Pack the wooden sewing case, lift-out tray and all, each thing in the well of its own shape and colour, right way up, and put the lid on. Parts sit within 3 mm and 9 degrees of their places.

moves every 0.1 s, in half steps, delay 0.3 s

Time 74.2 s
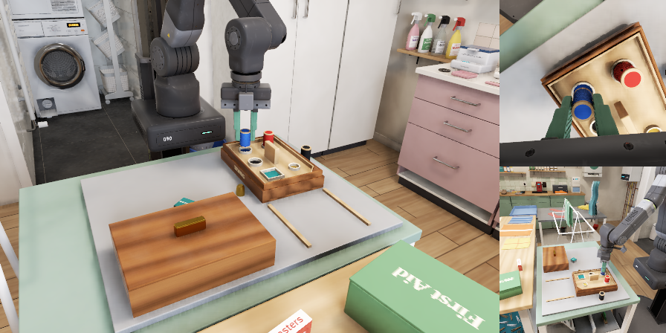C528 R500589453500600500600500502024e474460508

R499504502500500500515
R499500502500500500507
hold
hold
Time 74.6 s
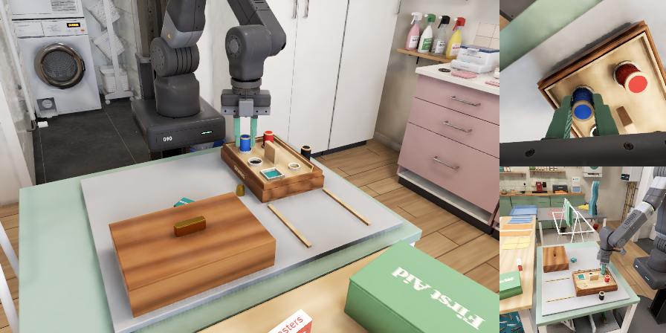C528 R500592453500600500600500502024e475462506

hold
hold
R498496500
R498484500
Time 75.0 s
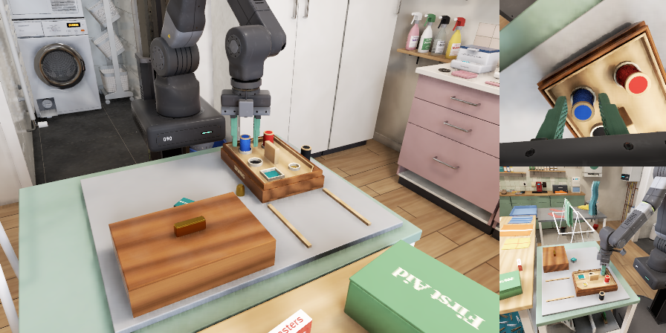C528 R500592453500600500600500502031e475462506

R498470500
R497458497
R493456487500502500515
R479466466500506500500
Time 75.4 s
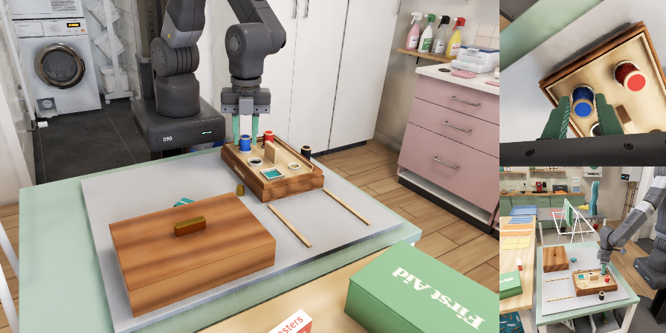C528 R500590453500600500600500502031e475461507

R467478442500512500500
R459490424500520500500
R453494417500524500500
R452498413500526500500
